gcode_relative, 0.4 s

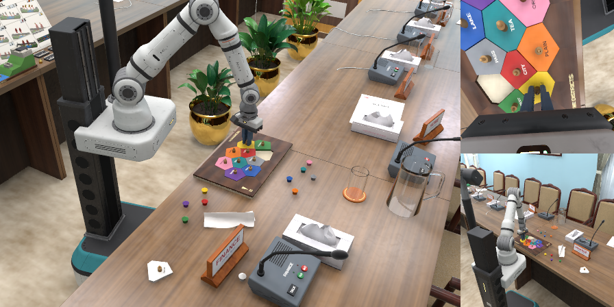R 484 145 36, 0 0 -100, -92 38 0, 12. Base. Camera 776 -1369 1105, -19 78 -59, 97 25 3

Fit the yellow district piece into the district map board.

G91 G1 X-0.3 Y-0.2 Z0.1 A0.0 B0.0 C0.3 S29.8
